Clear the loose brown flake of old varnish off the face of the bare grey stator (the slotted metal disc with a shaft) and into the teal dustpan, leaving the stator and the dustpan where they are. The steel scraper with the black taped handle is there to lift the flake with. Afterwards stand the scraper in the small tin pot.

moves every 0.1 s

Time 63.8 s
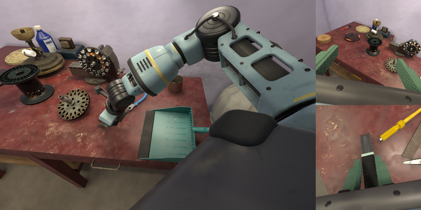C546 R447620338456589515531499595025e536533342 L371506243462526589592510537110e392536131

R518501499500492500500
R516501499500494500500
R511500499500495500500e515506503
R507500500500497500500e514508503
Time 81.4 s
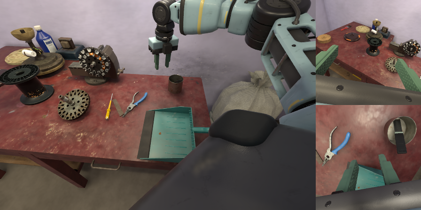C546 R500586390496600508589500545040e566526342 L371506243462526589592510537110e392536131

R446497472515485506500e493492499
R445500474515485506500e486494500
R445501476514485506500e482495500
R445502476514486506500e476495500
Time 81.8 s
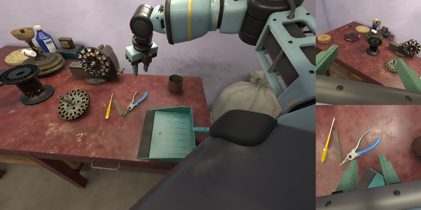C546 R476585379484595527577495563040e561523342 L371506243462526589592510537110e392536131

R444503476514486506500e472498500
R444504477514486506500e468499499
R444503478513486506500e466498497
R445504478513486505500
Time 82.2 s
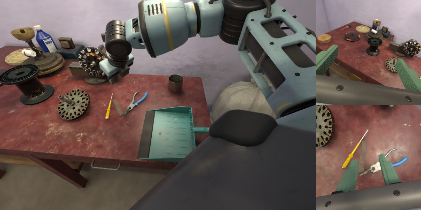C546 R452587368469586540563487577040e547522341 L371506243462526589592510537110e392536131

R447505478513487505500
R448505480513488506500
R449505482512488506500
R451507483511489505500e464508490
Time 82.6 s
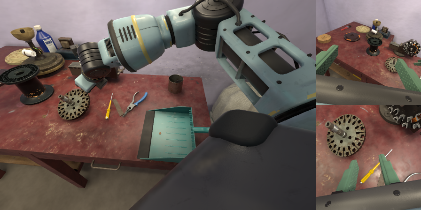C546 R429589359454575548549477584040e531525339 L371506243462526589592510537110e392536131

R453509486510490504500e463509488
R455511490510491504500
R459515495508492504500
R465517499507494503500
